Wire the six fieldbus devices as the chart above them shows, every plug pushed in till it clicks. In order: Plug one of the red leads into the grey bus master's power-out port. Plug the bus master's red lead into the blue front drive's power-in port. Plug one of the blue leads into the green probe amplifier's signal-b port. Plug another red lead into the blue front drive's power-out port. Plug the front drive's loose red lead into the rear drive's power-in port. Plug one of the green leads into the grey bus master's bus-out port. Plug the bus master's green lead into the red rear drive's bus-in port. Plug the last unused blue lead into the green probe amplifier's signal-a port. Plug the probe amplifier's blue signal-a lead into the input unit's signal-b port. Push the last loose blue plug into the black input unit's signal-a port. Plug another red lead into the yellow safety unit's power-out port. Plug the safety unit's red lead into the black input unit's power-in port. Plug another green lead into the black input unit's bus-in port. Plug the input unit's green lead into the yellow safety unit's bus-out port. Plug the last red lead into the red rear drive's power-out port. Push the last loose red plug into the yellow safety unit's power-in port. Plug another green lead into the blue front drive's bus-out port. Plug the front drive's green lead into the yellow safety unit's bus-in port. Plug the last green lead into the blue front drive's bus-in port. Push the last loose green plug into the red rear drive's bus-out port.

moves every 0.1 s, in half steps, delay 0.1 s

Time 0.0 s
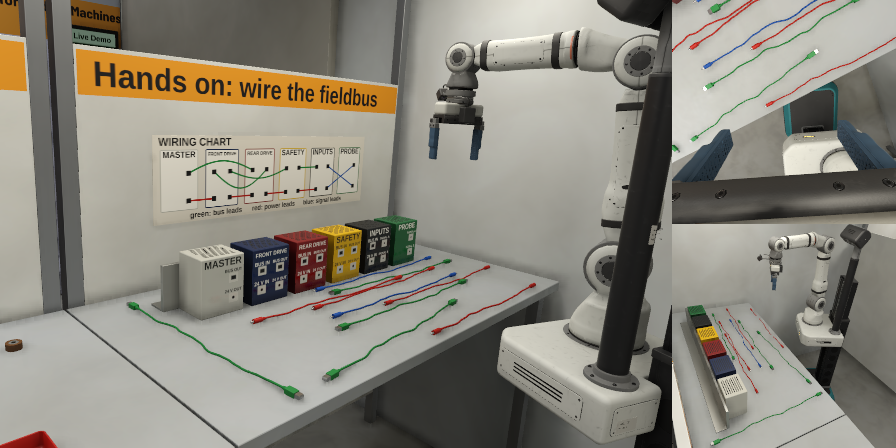C512 R573525566500600500592500539110e647469510

hold
B501500504
B502500515
B503500532
R498500498 B505500550
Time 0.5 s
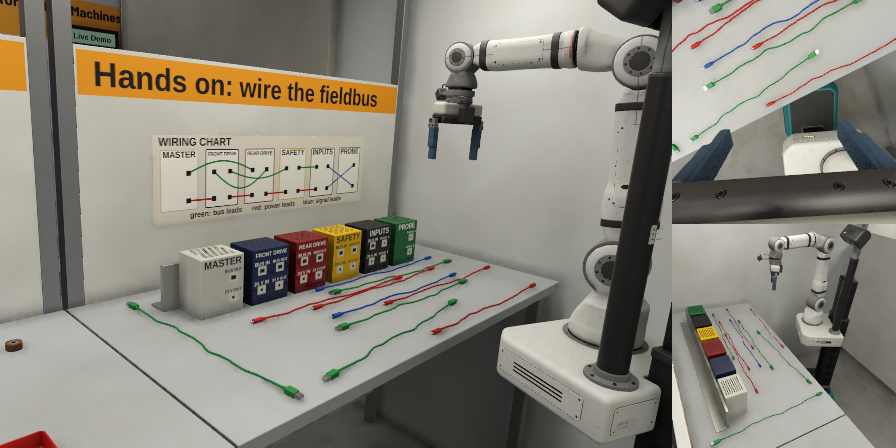C512 R571525565500600500591500542110e647469511

B508501568
B510501583
B511501594
R502500498 B511501602
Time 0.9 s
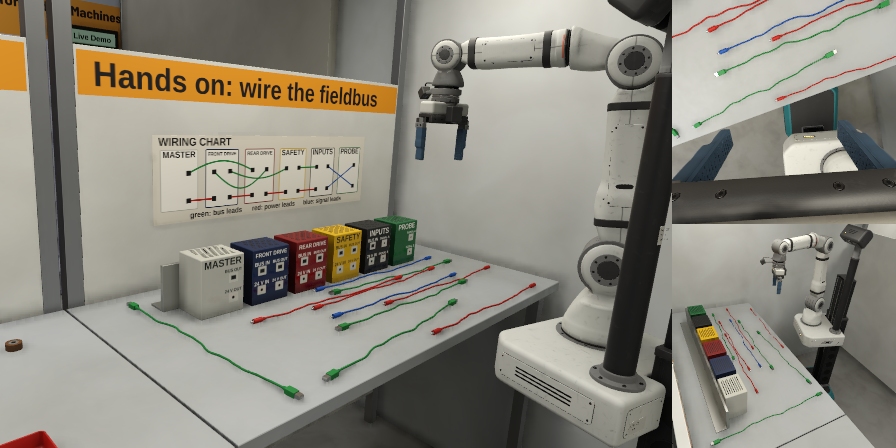C512 R560525554500600499584500555110e643469512

B512503604
R492502499 B510502598
B507501590
B508504578
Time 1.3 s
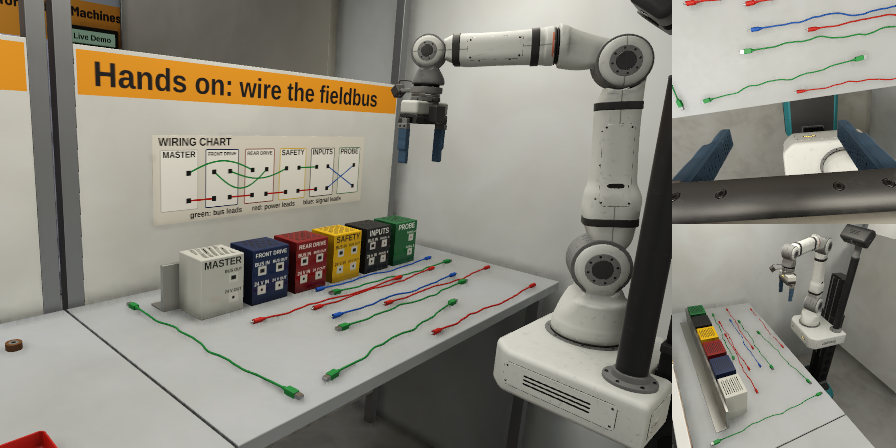C512 R549524535500600500570500572110e638469513

B506505562
R492506501 B502503542
R510496505 B499503525
hold
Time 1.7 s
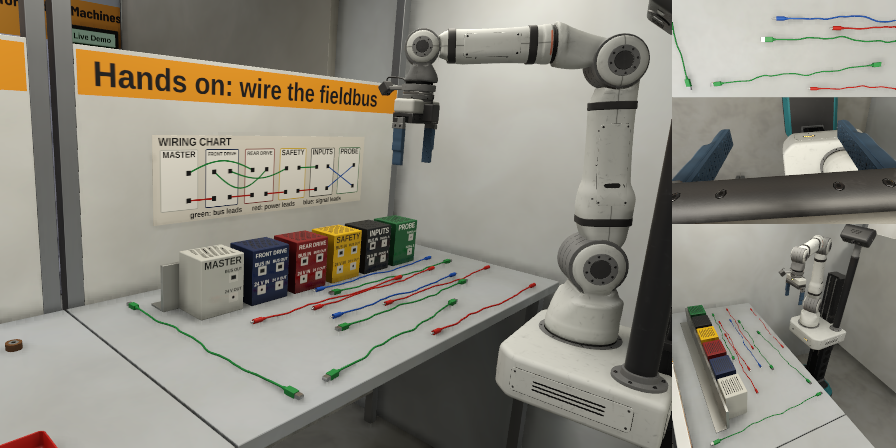C512 R544524526500600500562500579110e635469513

R494502502
hold
hold
hold
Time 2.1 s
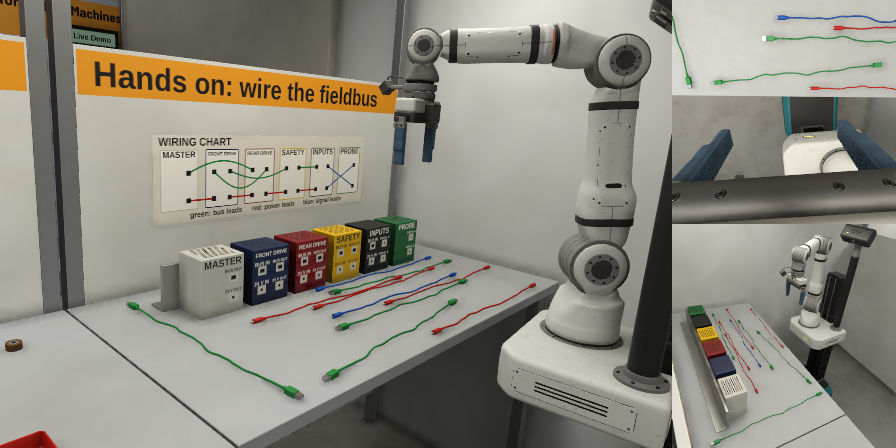C512 R544525525500600500561500579110e635469512

hold
hold
hold
hold
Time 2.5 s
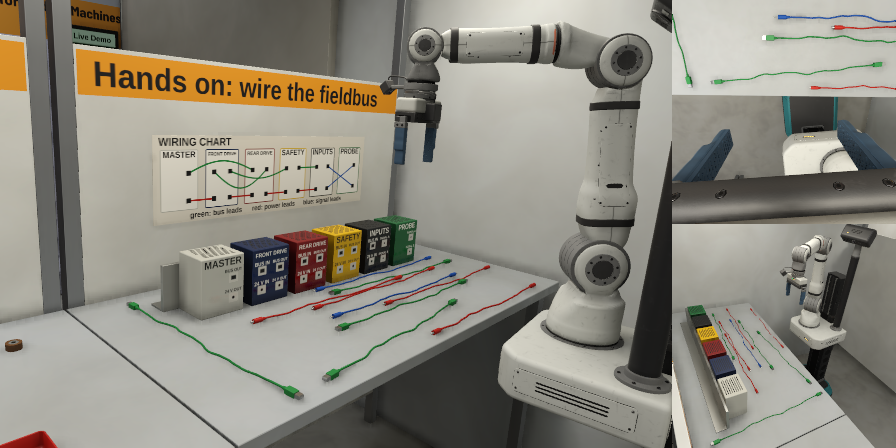C512 R544525525500600500561500579110e635469512

B500500500
R500508500e500508500
R500520500e500522500
R500534500e500534500
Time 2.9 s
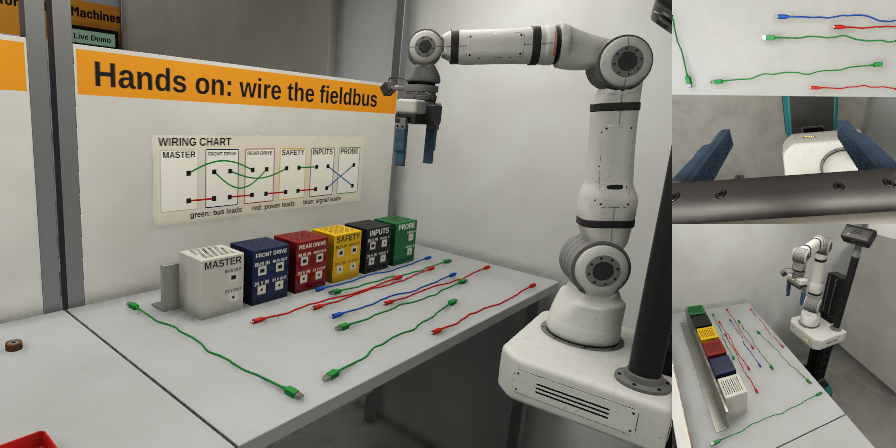C512 R544527525500600500561500579110e636471512

R500544500e500540500
R500552500e500542500
R500548500e500542500
R500542500e500542500
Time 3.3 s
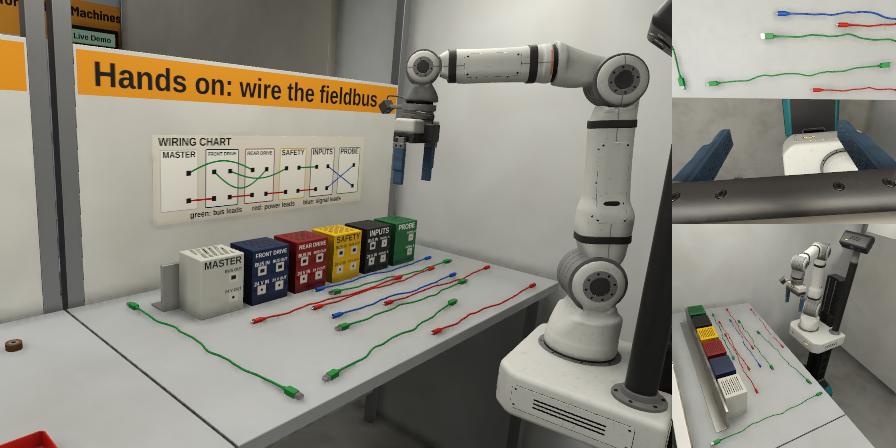C512 R544538525500600500561500579110e635480512

R500542500e500542500
R500542500e500542500
R500540500e500542500
R500540500e500542500
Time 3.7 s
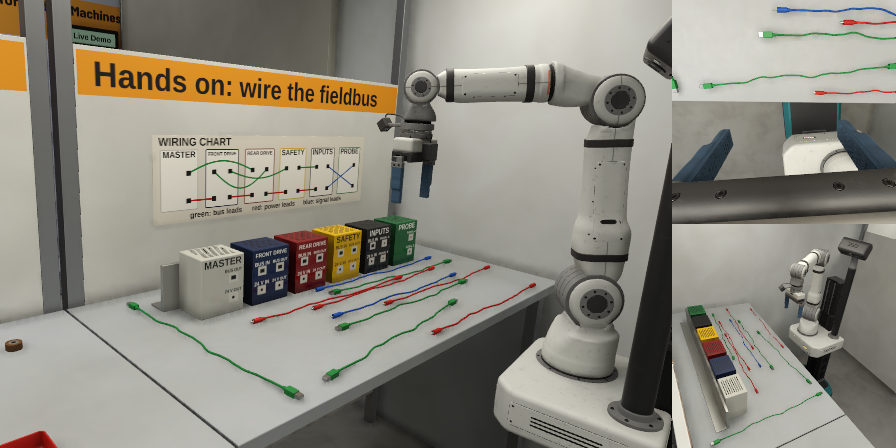C512 R544547525500600500561500579110e635489512

R500540500e500542500
R500540500e500542500
R500540500e500542500
R500538500e500542500
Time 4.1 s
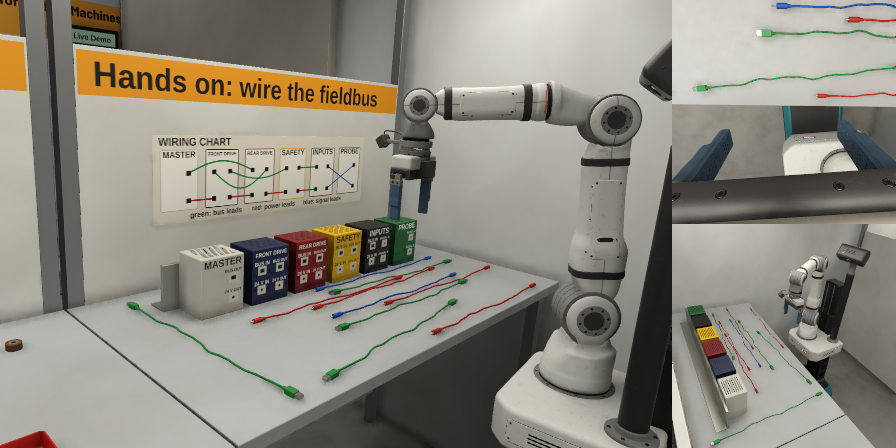C512 R544556525500600500561500579110e635498512

R500528500e500540500
R500514500e500524500
hold
hold
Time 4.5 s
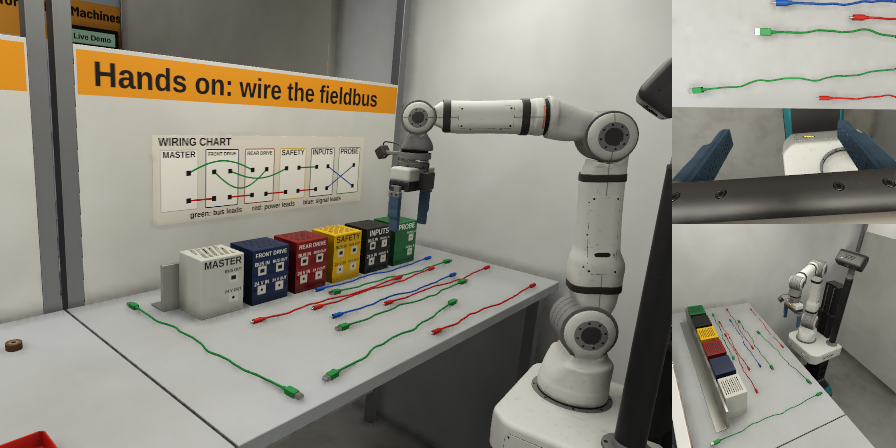C512 R544559525500600500561500579110e635504512

hold
hold
R498502502500500500460
R482512505502494502460
R463524507502486504460
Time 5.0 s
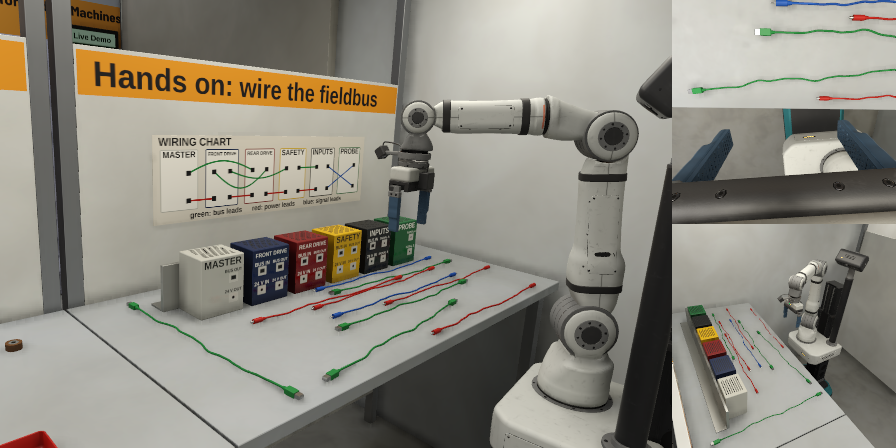C512 R542561525500600500560500580105e634504512

R443536510504480506460
R433542513506474506460
R427546515505468508460
R427548515505466512460
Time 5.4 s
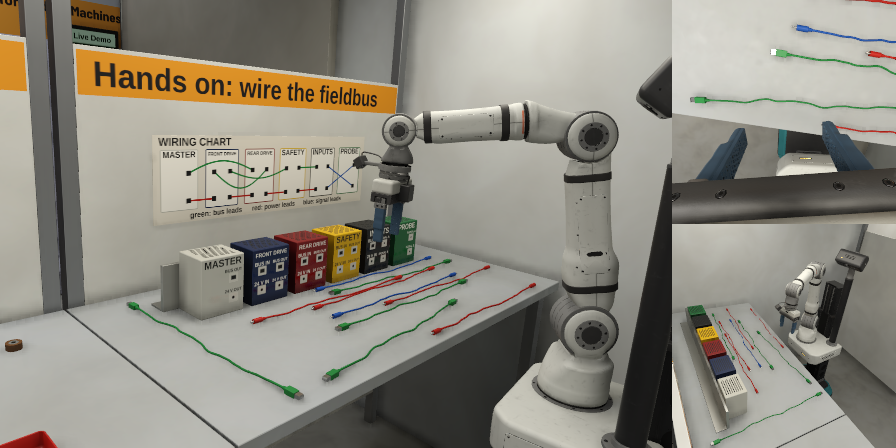C512 R528569528495600503543500590069e623505514

R431544515505464512460
R433542513505464512467
R433540513503464512500
R437540513501464512500
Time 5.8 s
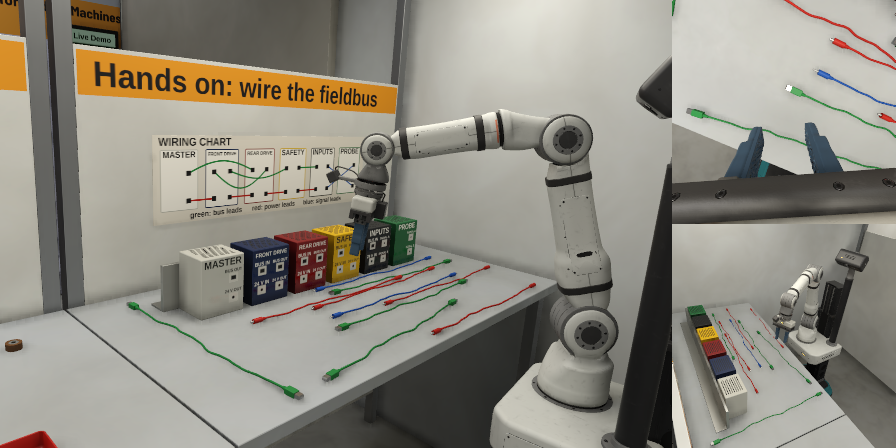C512 R513579531485599503517500599033e613507516

R439538514501466514500
R439538512501466514500
R441538512501464514500
R441538512499464512500
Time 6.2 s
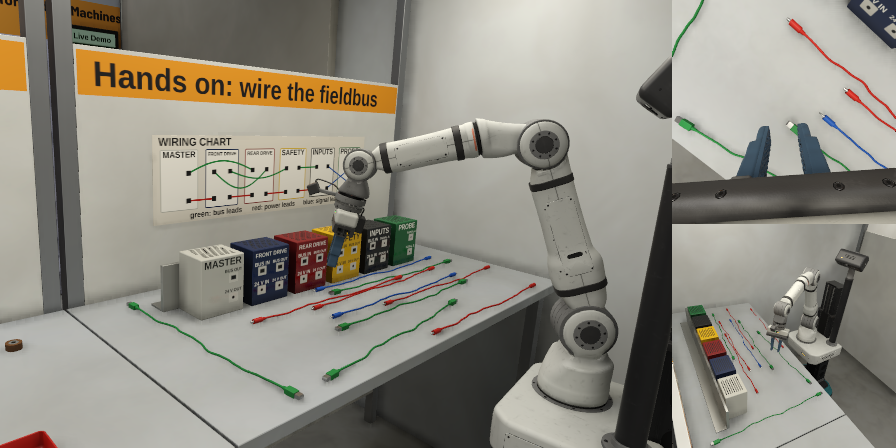C512 R500588533476597498490500600027e603511518

R439536512497464512500
R439538512497464512500
R439540514497466514500
R437542511495466514500
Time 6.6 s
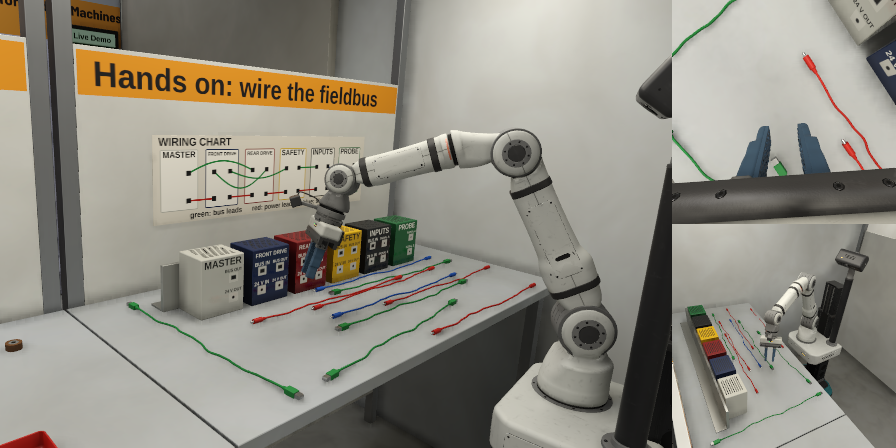C512 R486596536469594488464500593027e592517523

R435546511495464512500
R433550513495464510500
R435552513493466510500
R439554514493470510500
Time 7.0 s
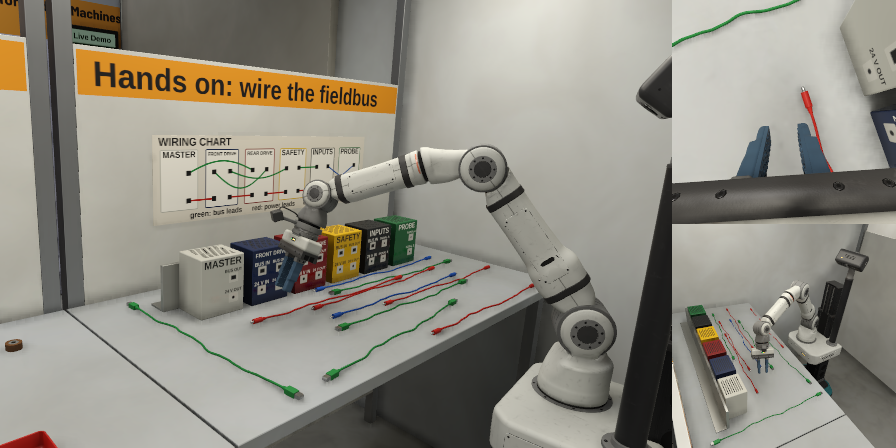C512 R471607538467591475440500580027e577528529

R447552510493476508500
R459546507495480508500
R474540504498486506500
R486532503498492502500
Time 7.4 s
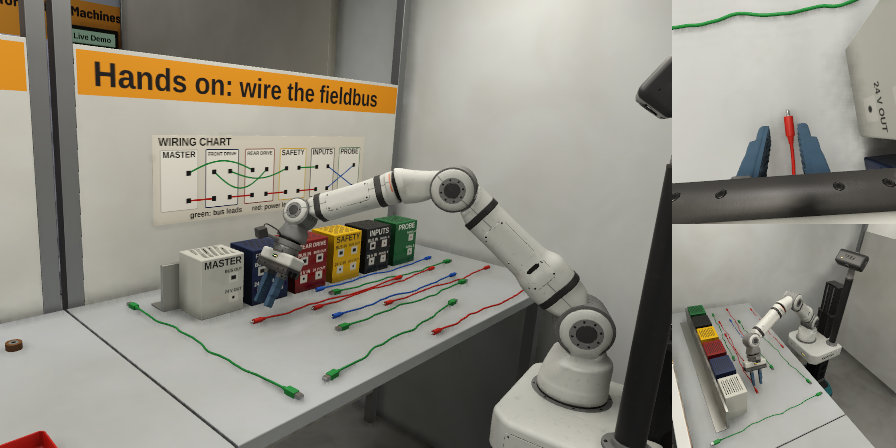C512 R462617540468589467428500570027e567539534

R494518502
hold
R502500500
hold
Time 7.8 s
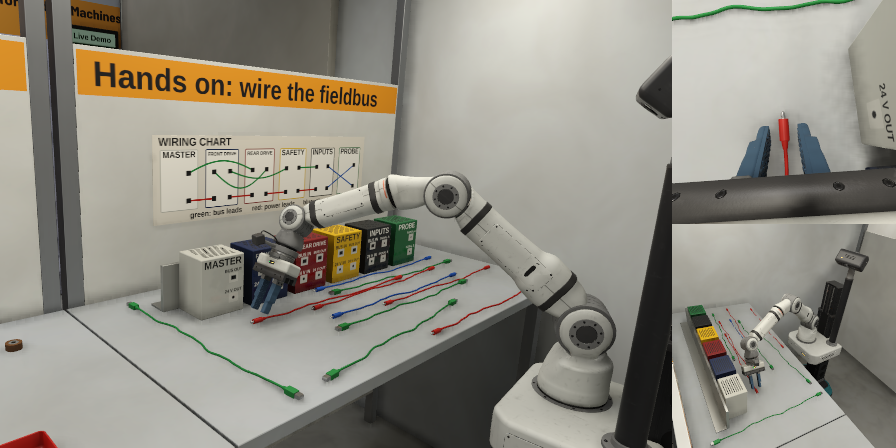C512 R461620540468588466427500569027e565541535

hold
R500502498
R500506496
R498510496
R498510496
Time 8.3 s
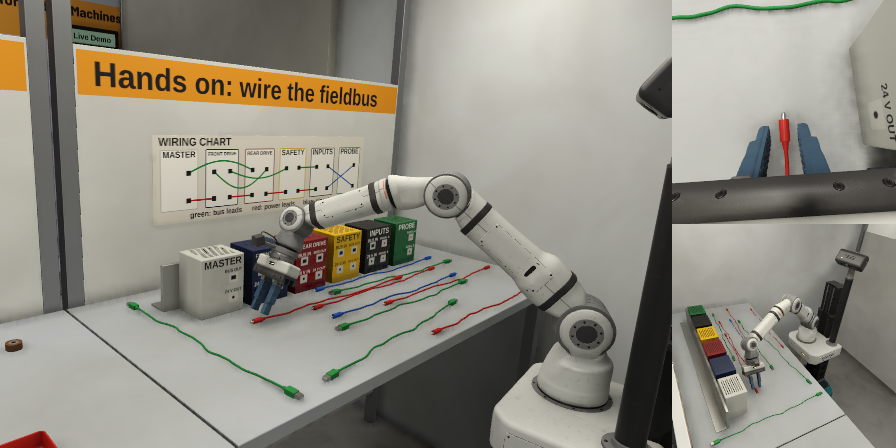C512 R461621540468588466428500569027e565541535

R500510498500500502500
R502510498
R500508500
R500508500
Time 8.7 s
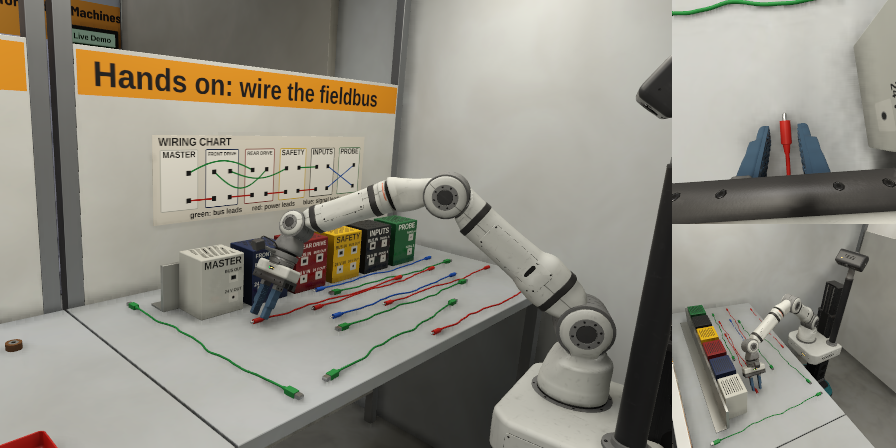C512 R461623539467588466428500569027e565542535

R500510500
R500508500
R500508500
R500506500
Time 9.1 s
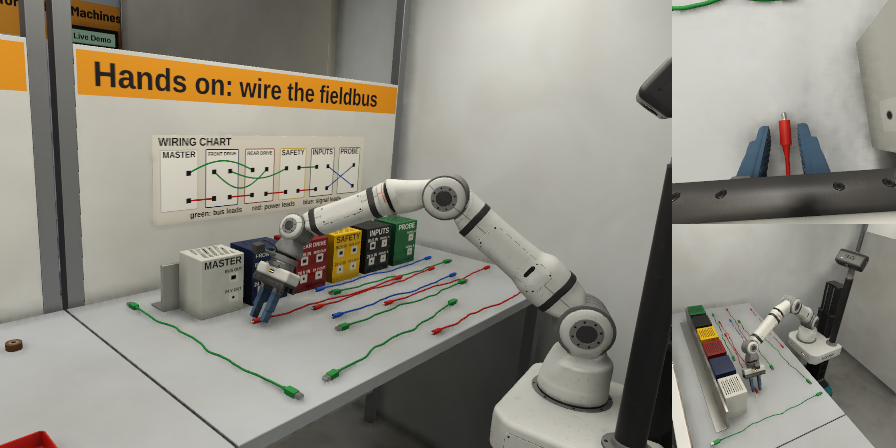C512 R461625539467588466428500569027e564542535

R500506500
R500506500
R500500500
hold
hold
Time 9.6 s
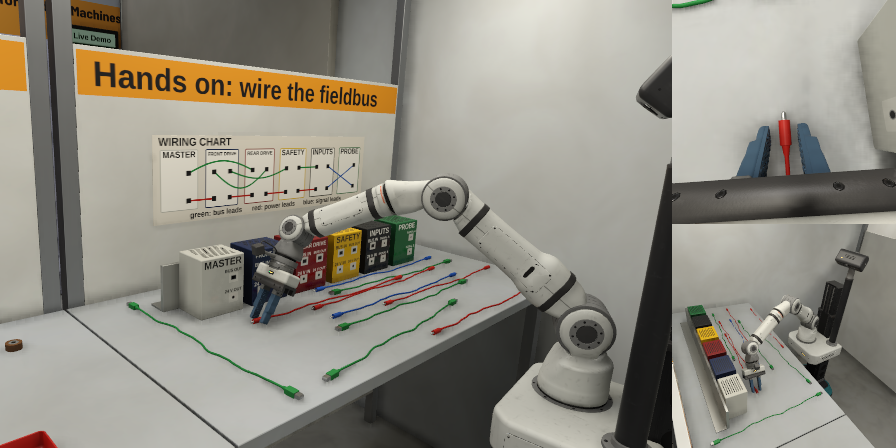C512 R461626539467588466428500569027e564543535

hold
hold
hold
R500500500500500500472
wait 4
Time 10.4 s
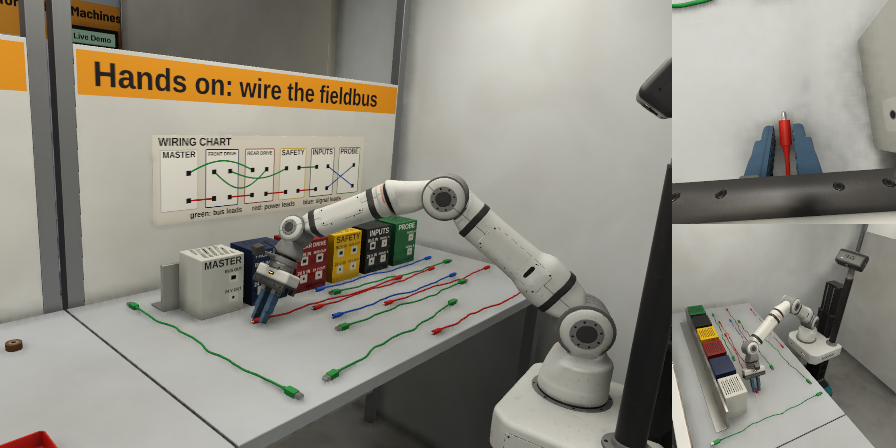C512 R461626539467588466428500569012e564542535

hold
hold
hold
R502478494500504500500
R507456486500508500500
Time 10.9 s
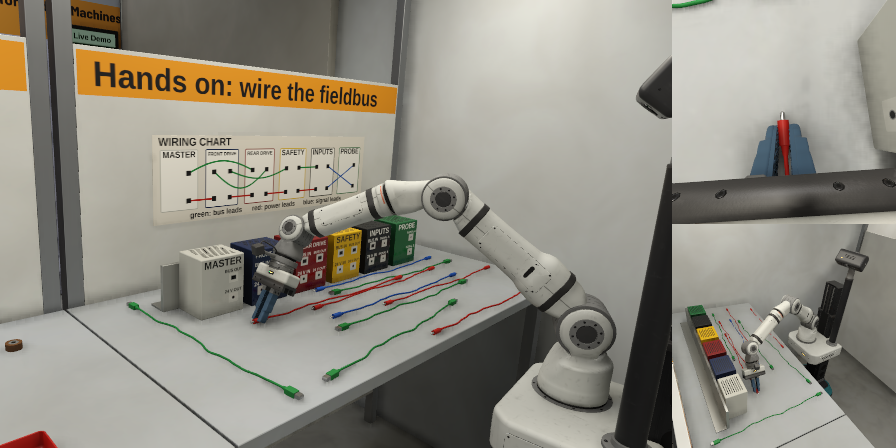C512 R461624539467588466428500570010e565542534

R517444465502514500500
R524448446500522500500
R532456426500528500500
R536468414500534500500
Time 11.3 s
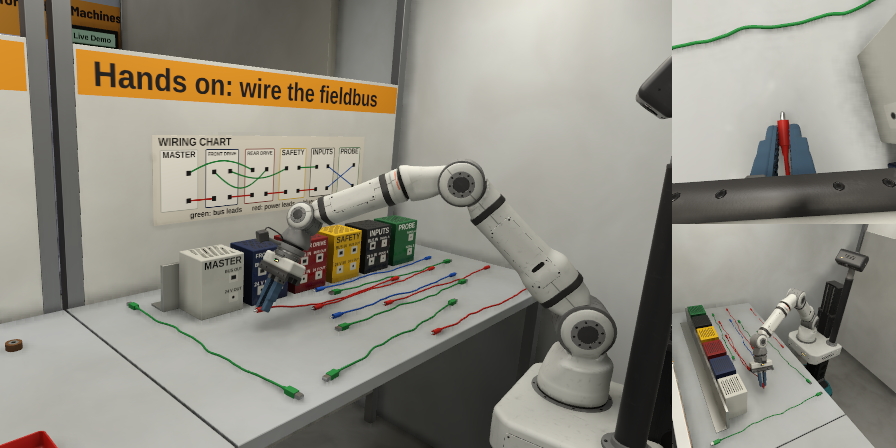C512 R466614528462588472440500580010e574530526

R537480410500538500500
R536488414500538500500
R536494418498536500500
R534496422498536500500
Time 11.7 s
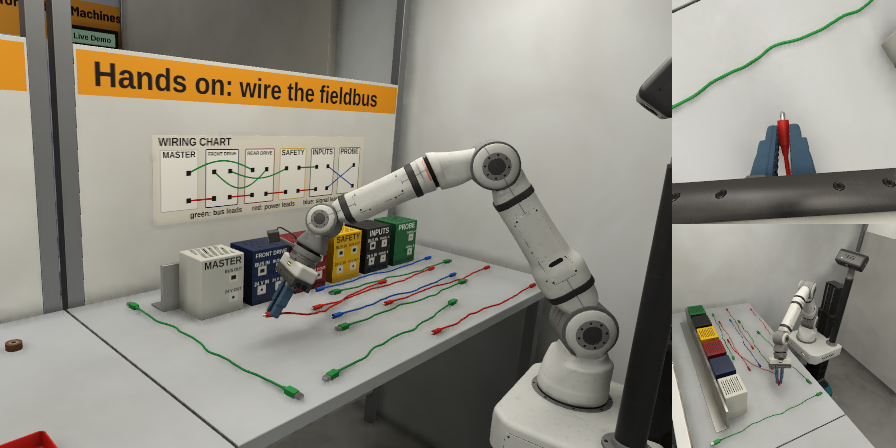C512 R474611509455588484465500594010e585520515

R534496424500538498500
R531496432500538498500
R520498467498538500500
R505498508498540500500
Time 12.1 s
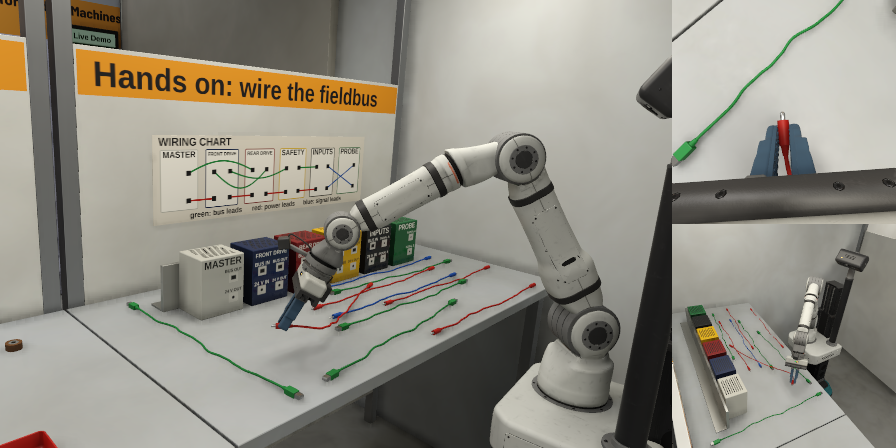C512 R481610497453588497493500600010e591517507

R489500545500540500500
R479500567500538500500
R474502578500538500500
R470500582500538500500
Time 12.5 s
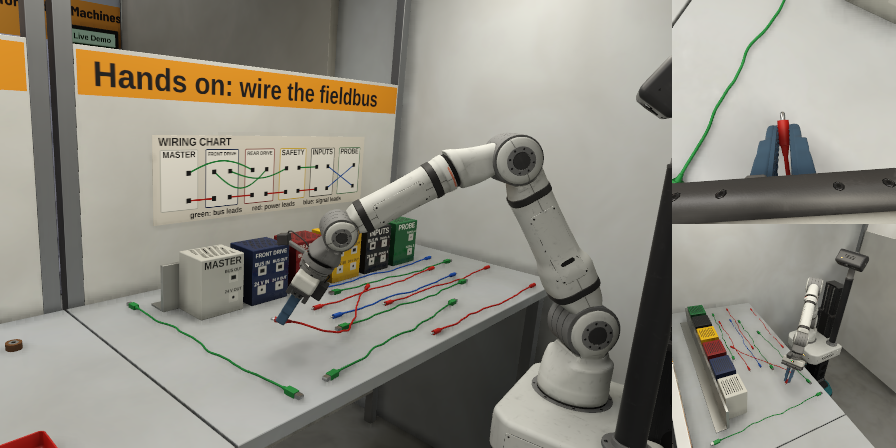C512 R477610510454588510522500597010e588518509

R468504580500538500500
R464508582500538500500
R458512585502538502500
R452516583502538502500
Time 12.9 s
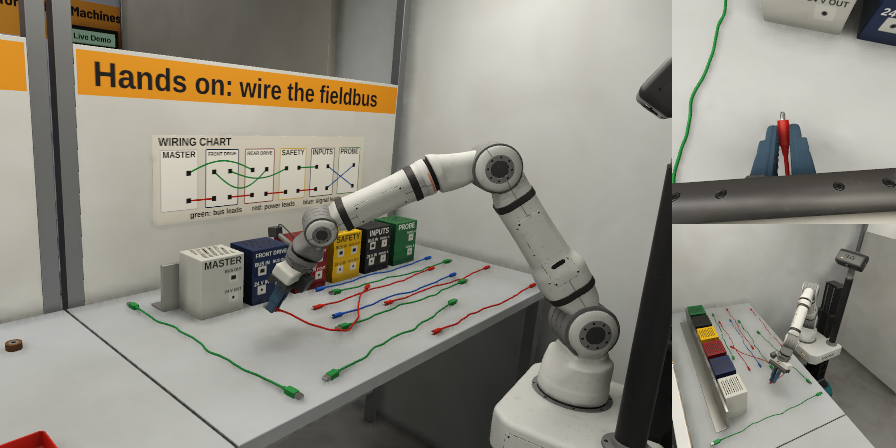C512 R469612528459588523549500587010e579525513

R448522572502534500500
R447526560500526500500
R452520549500518502500
R459512541500512502500
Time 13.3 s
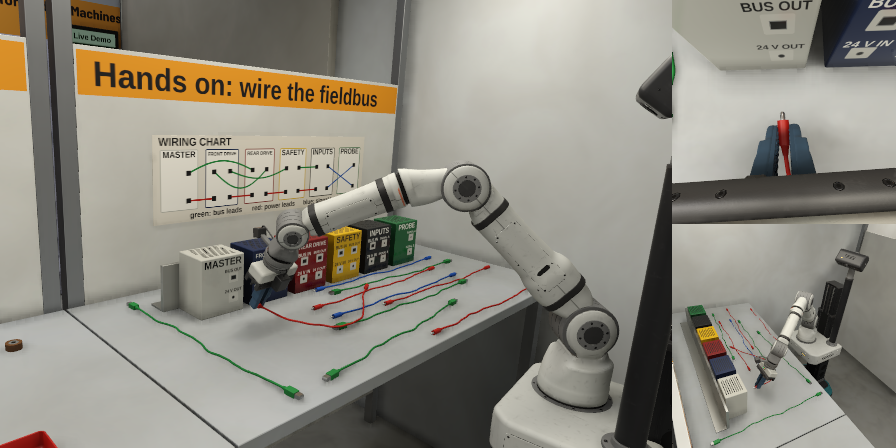C512 R457617541465588531566500575010e566536517

R468504532502506500500
R476502522502502500500
R487498511
hold
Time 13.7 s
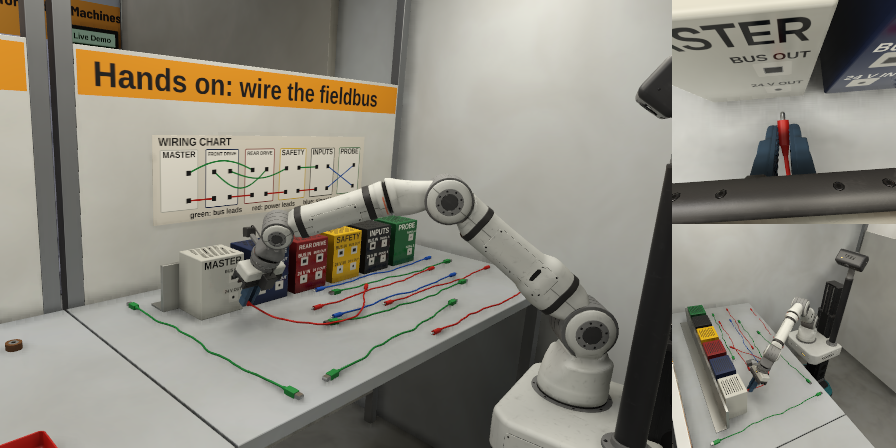C512 R452617547466588533569500573010e562542519

hold
hold
hold
R500500500
R492502503
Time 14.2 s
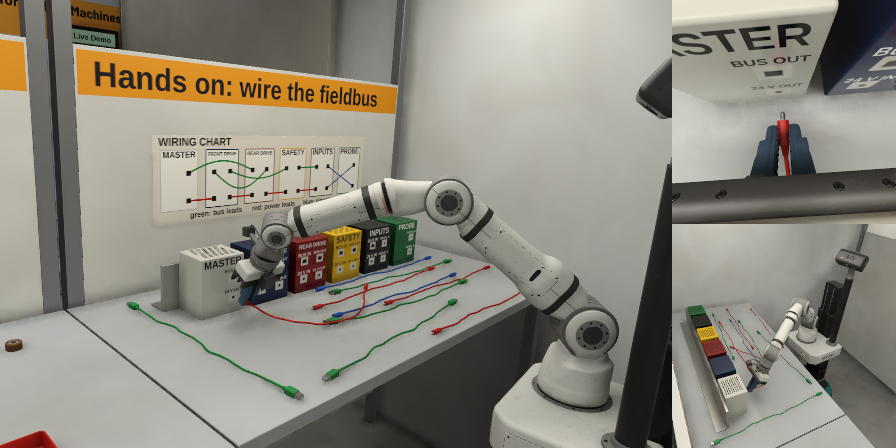C512 R452617547465588533568500573010e562542519

R485502509
R481502515
R481500517
R481500519
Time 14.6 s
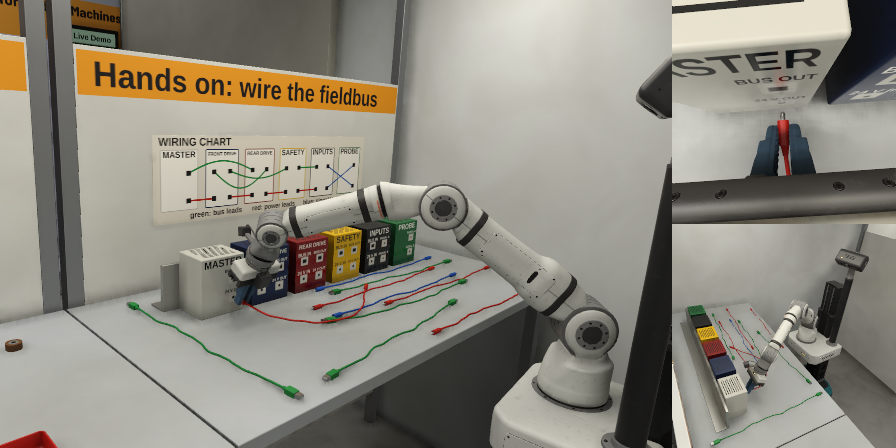C512 R448618549466588533568500573010e558546521

R481500519
R481500519
R483500519
R487500513
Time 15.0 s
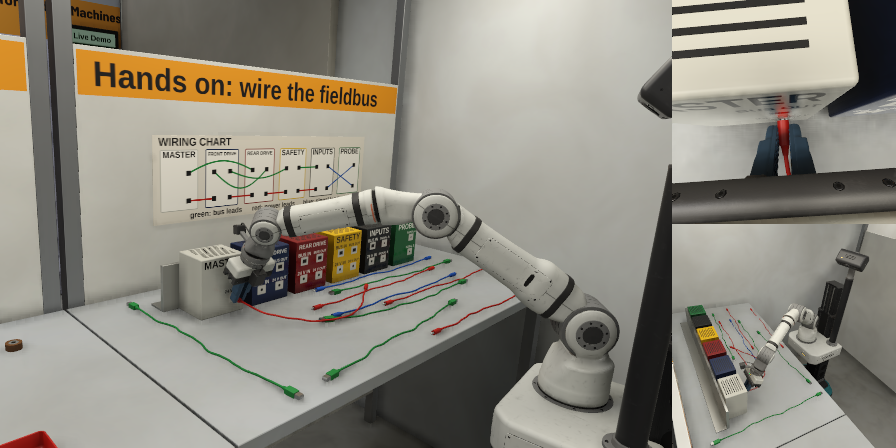C512 R445618552467589532568500573010e556550522

hold
R489500511
R487500513
R485502515
hold
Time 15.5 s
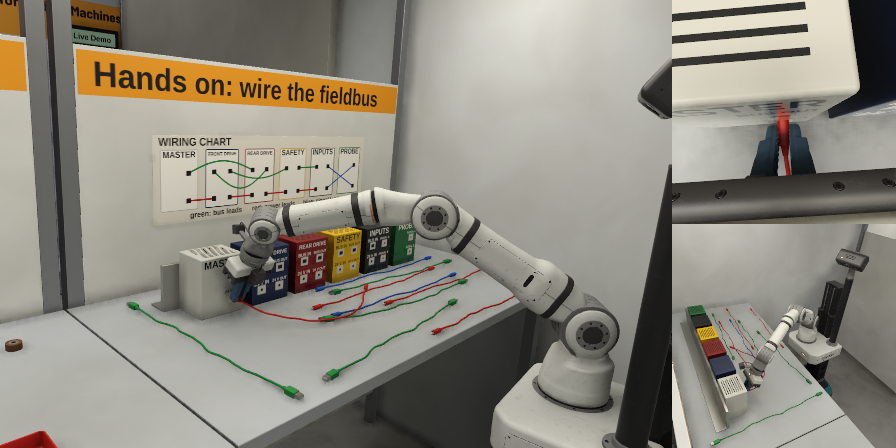C512 R445618552467589531569499573010e555551523

hold
R498502502502500502500
R500502502502500504517
R500502502502500504500
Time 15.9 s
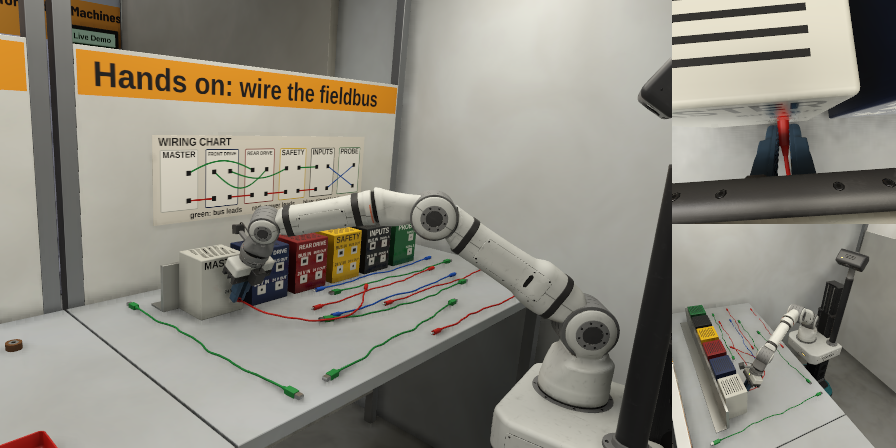C512 R445618552467589532569500573010e556550522

hold
hold
R500498498
hold
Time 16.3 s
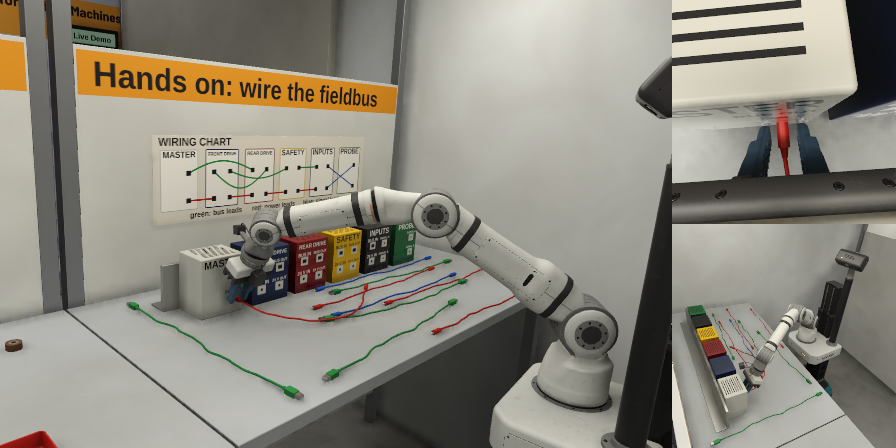C512 R445618552466588532569500573027e556550522

R502496498
R509482493
R519466487
R540458495500506500500
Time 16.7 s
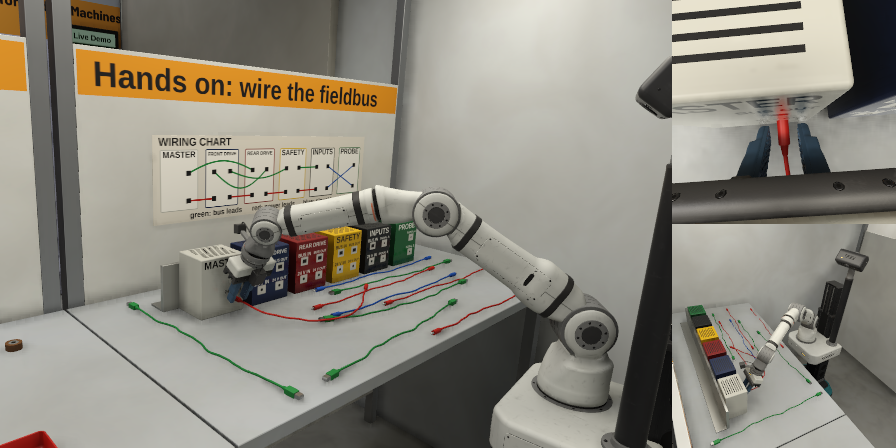C512 R447615551466588532569500573027e559546521

R559458510500512500500
R574470532500516500500
R583484550500522500500
R586496563500526500500
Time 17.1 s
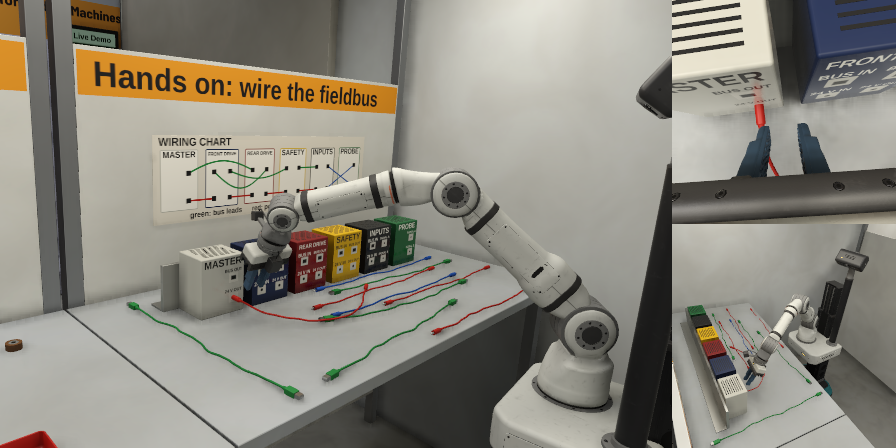C512 R460608555469588536575500566027e570533522

R585502567500528500500
R583504566500532498500
R583504566500534498500
R583504568500534500500
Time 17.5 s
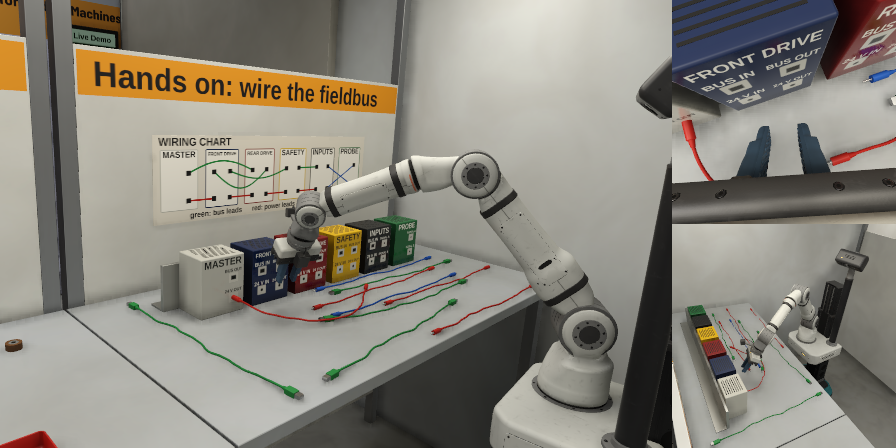C512 R479608570477588542588500547027e579526526

R583504568500534500500
R583504566500534498500
R583506566498534498500
R583506566500534500500
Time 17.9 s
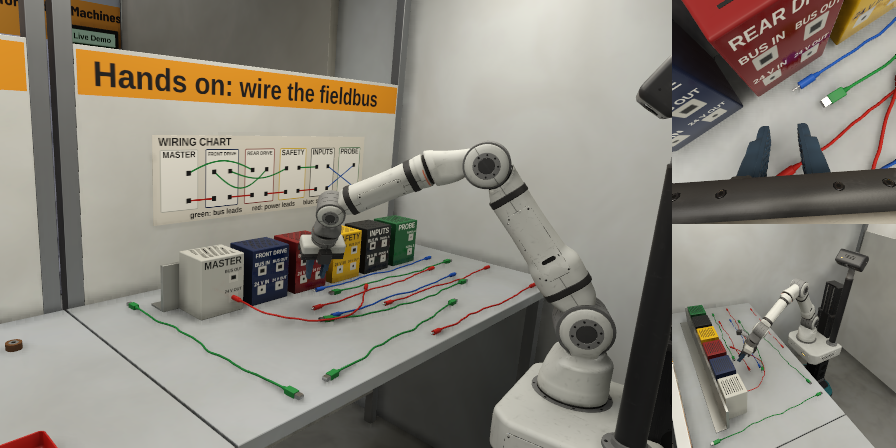C512 R497610584489588546597500523027e586522531

R583506566500532500500
R581508566500530498500
R579512566500530498500
R574518560500526500500
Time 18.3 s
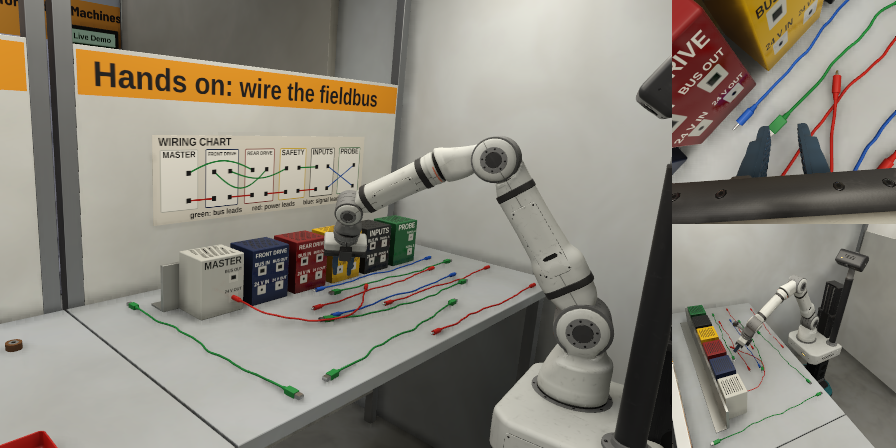C512 R515611599500588547600500499027e591520536

R566520551500520500500
R553526542500516500500
R540530533500514498500
R526532522500510498500
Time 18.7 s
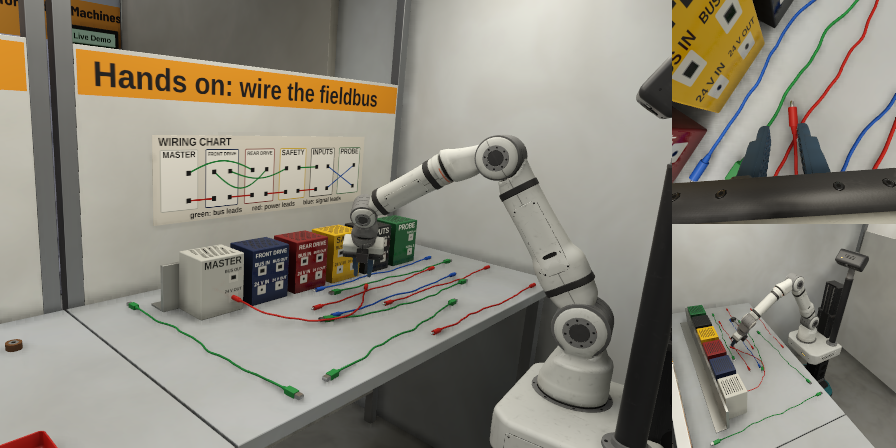C512 R528617610507589546599500484027e593520541

R515530511
R506518504
hold
hold
